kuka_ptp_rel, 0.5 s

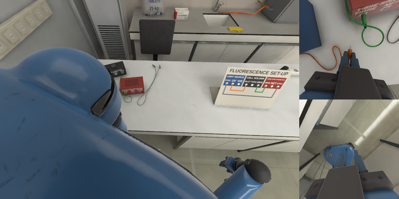R joints 7 -10 128 0 -111 -7, 373 -249 74, 11 -1 -99, 1 -100 1, 31. L joints 69 -5 119 10 -105 -42, 237 523 59, 21 9 -97, 41 -91 0, 11. Torso joints 782. Base. Head 42 58. Camera 81 46 794, 40 36 -85, 67 -74 0

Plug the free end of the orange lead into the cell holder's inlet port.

R: PTP_REL {A1 0.08, A2 -0.07, A3 0.08, A4 0.03, A5 0.02, A6 -0.07}
L: PTP_REL {A1 -2.77, A2 13.47, A3 -16.69, A4 -4.01, A5 5.83, A6 19.67}
L: GRIP(0.0)
